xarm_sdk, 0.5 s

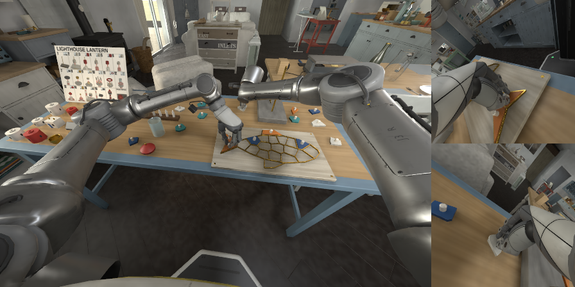R 880 -52 12, 7 0 -100, 100 -5 7, 3, tips 17 39 134, 26 57 136, 7 59 135, -11 44 69. L 550 8 26, -2 -5 -100, 48 88 -5, 2, tips 17 -41 134, 26 -60 135, 7 -58 136, -12 -47 60. Base. Head 7 45. Camera 137 11 441, 69 9 -72, 13 -99 0
right.set_servo_cartesian([879.9, -51.8, 11.6, 176.2, -0.3, 87.2])
right.set_gripper_position(26)
right.move_thumb(16.6, 38.8, 133.8)
right.move_index(25.9, 57.3, 135.5)
right.move_middle(6.7, 59.0, 135.1)
right.move_ring(-10.8, 43.6, 69.2)
left.set_servo_cartesian([549.6, 7.8, 25.7, -177.1, 0.6, 151.4])
left.set_gripper_position(17)
left.move_thumb(16.9, -40.5, 134.1)
left.move_index(25.8, -59.6, 135.4)
left.move_middle(6.9, -58.1, 135.7)
left.move_ring(-11.5, -47.0, 60.1)
base.move(0.0, 0.0, 0.0)
head.move(7.2, 45.4)

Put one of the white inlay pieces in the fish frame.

right.set_servo_cartesian([879.8, -51.7, 11.1, 176.1, -0.3, 87.2])
right.set_gripper_position(0)
right.move_thumb(16.8, 47.5, 131.2)
right.move_index(24.1, 51.0, 133.5)
right.move_middle(6.4, 54.6, 132.7)
right.move_ring(-10.8, 44.6, 63.0)
left.set_servo_cartesian([549.3, 7.8, 25.7, -177.1, 0.6, 151.4])
left.set_gripper_position(37)
left.move_thumb(16.9, -39.4, 134.1)
left.move_index(26.0, -61.3, 135.4)
left.move_middle(6.9, -59.2, 135.8)
left.move_ring(-11.6, -47.1, 60.2)
base.move(-0.1, 0.1, 0.0)
